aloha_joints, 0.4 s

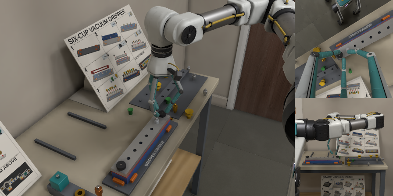R joints 111 69 -98 135 98 -89 36, 462 -263 89, 1 2 -100, 87 49 1, 27, tips 0 -20 199, 17 10 199, -17 10 200. Torso joints 255. Base. Camera 149 382 659, 39 -71 -59, -88 -47 -2
[1.945, 1.202, -1.702, 2.359, 1.703, -1.561, 0.635, 0.15, 0.000, -0.020, 0.199, 0.017, 0.010, 0.199, -0.017, 0.010, 0.200, 0.255, 0.000, 0.000, 0.000]

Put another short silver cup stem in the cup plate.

[1.927, 1.454, -1.677, 2.345, 1.676, -1.634, 0.377, 0.15, 0.000, -0.019, 0.199, 0.017, 0.010, 0.199, -0.017, 0.010, 0.199, 0.255, 0.000, 0.000, 0.000]
